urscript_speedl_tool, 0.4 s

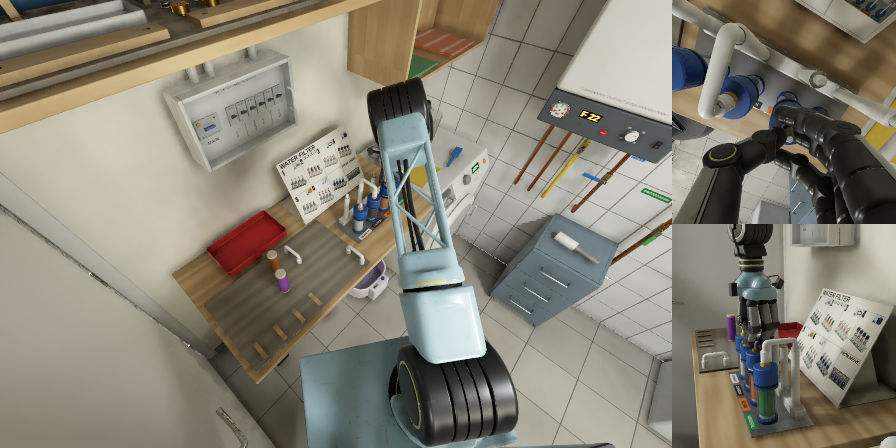R 223 858 917, 0 100 0, 35 0 94, 6, tips 0 -8 174, 30 -3 173, 0 21 178, -30 -3 173. Camera 1045, 0 78 62, 100 0 0

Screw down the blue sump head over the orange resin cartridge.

speedl(in_tool([0.008, 0.003, 0.001, 0.00, 0.01, 1.71]), a=5)
rq_move(255)
set_thumb([0.000, 0.000, 0.000])
set_index([0.000, 0.000, 0.000])
set_middle([0.000, 0.000, 0.000])
set_ring([0.000, 0.000, 0.000])
